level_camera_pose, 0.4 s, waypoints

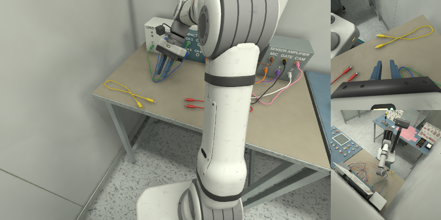R -16 388 535, -39 84 -37, -70 -1 71, 22. Base. Head -10 49. Camera 475, 0 76 65, 100 0 0
R496597384461584463430499571022 B500500500 E500500

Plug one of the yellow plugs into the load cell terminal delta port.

R485598376485583446403500526022
